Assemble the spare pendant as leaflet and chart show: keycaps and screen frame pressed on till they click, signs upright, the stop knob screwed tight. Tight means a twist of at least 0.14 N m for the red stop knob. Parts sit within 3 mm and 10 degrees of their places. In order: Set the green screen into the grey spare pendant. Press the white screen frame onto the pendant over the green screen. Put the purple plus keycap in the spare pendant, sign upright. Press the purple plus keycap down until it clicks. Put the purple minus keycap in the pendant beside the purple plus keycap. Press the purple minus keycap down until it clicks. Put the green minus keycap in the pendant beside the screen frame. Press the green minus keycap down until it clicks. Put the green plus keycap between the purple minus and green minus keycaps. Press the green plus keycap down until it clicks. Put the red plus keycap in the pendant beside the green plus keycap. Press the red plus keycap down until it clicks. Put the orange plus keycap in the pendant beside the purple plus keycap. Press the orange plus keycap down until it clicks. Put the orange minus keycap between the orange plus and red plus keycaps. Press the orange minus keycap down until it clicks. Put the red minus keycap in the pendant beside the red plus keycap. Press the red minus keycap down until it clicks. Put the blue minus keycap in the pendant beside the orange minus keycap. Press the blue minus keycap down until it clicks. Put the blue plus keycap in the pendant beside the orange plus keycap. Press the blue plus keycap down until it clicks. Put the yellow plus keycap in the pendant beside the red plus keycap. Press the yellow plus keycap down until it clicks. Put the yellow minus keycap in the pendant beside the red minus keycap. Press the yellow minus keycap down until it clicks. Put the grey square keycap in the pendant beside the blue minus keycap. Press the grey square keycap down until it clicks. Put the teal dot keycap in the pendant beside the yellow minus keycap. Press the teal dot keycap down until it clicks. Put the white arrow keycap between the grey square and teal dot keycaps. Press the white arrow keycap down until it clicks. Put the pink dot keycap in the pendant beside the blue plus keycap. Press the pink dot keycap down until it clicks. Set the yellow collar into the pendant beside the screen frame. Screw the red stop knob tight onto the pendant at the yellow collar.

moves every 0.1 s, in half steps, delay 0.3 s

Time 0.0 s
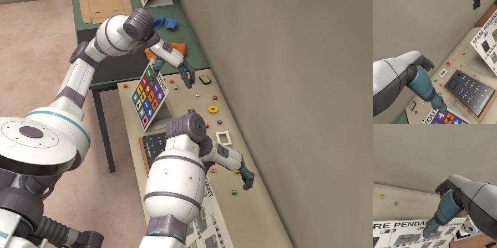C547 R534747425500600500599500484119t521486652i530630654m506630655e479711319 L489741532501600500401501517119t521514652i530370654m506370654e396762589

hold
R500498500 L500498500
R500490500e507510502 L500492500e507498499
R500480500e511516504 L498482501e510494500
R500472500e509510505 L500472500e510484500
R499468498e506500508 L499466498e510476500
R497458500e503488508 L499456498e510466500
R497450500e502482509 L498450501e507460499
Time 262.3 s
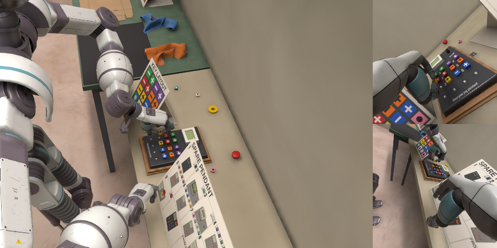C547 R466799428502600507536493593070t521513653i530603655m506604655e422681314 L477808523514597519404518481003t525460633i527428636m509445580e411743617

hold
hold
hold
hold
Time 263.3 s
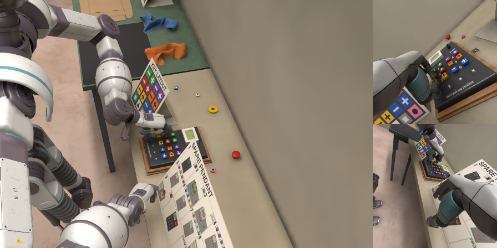C547 R466799428502600507536493593070t521513653i530603655m506604655e422681314 L476810522513597522406519473003t525460633i527428636m509445580e412746613

L504508509
L505506505
L502506500
L502506500
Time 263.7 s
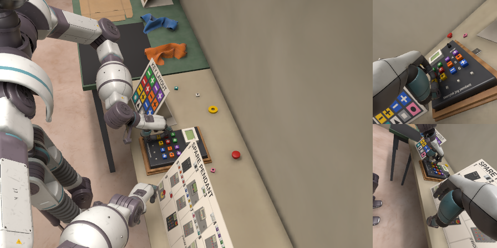C547 R466799428502600507536493593070t521513653i530603655m506604655e422681314 L477811522513597523407519470003t525460633i527428636m509445580e412747612

hold
hold
L502504500t500493497i501508496m500499499
Lt500498499i500503499m500500499
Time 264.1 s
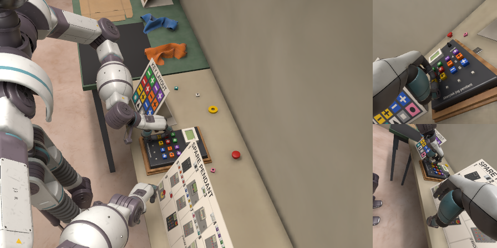C547 R466799428502600507536493593070t521513653i530603655m506604655e422681314 L477812523513597523407520470003t525460633i527429636m509445580e412747612

L500502500t500501500i500499500m500501500
L500500502m500501501
L500496502t500501500i500498500
L502490500t500501500i500498500
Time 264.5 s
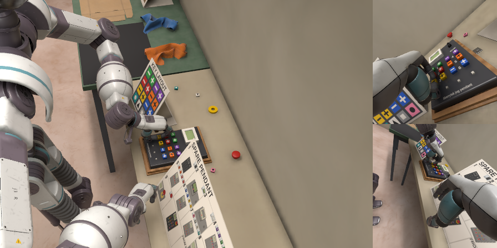C547 R466799428502600507536493593070t521513653i530603655m506604655e422681314 L477812523513597523407520470004t525461633i527429636m509445579e412747612

L504484501498500500500t500503500i500496500
L505484503494500499500t500505500i499492500m500500504
L511490507486500497500t500503500m500500507e488482522
L518496511481500495500t499501500m500500507
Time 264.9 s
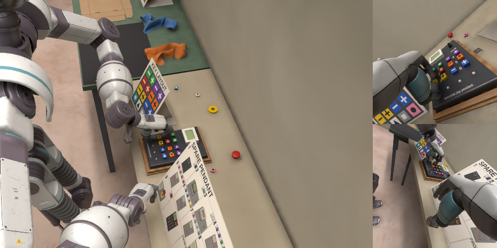C547 R466799428502600507536493593070t521513653i530603655m506604655e422681314 L477810523513597522407520470006t525463633i527426636m509445580e412747612

L520500511479500493500t499498500m500500508
L516504510481500493500m500500506
L509508506488500497500m500500505
L505512503494500499500
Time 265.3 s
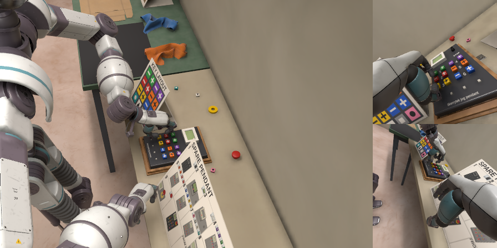C547 R466799428502600507536493593070t521513653i530603655m506604655e422681314 L481809524516598511407519468012t524465633i526419636m509446588e408744617

L500516500
L500518500i500501499
L500518502t501501501
hold
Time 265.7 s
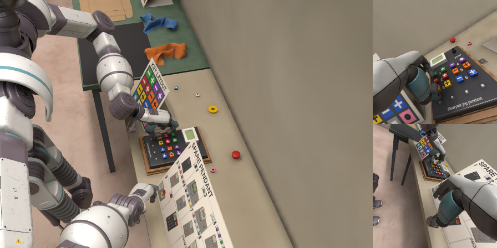C547 R466799428502600507536493593070t521513653i530603655m506604655e422681314 L482810525518598506407519467010t524463633i526419636m509446593e406743619

Lt502503503
hold
L503510503t502504504
L503498503t502504505
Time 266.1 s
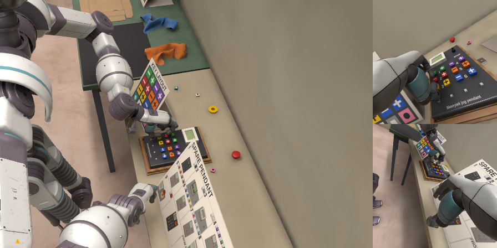C547 R465799428502600507536493593070t521513653i530603655m506604655e422681314 L482811524517598505407518467008t523461631i526420635m509446593e405743619

L501486502t502506505i500499500e507492504
L502476500500502498500
L504464501500504500500t500503501
L512434503497510503500t499499498
